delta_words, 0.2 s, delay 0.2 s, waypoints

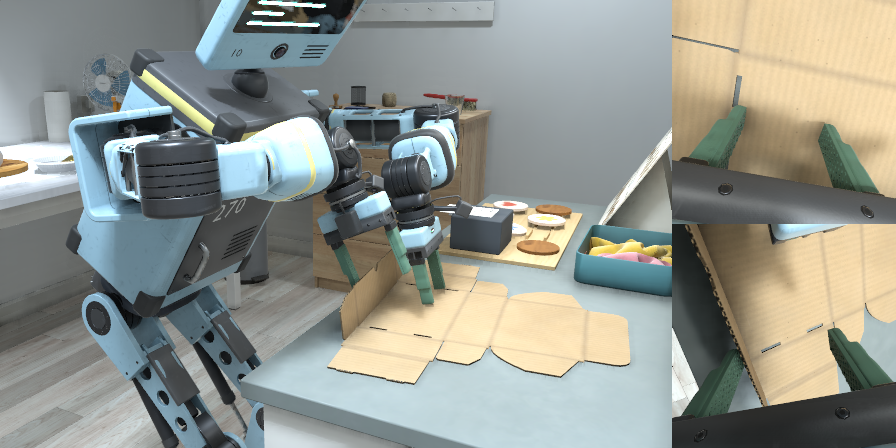R 72 362 1014, 39 91 -16, 84 -42 -35, 81. L 176 430 1120, 25 96 -11, -39 0 -92, 70. Base. Camera 447, 0 27 96, 100 -1 0

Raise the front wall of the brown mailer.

R right 25 near 10 cw 1 tipright 1 close 1 L down 12 away 2 tipleft 1 open 1 B500500500
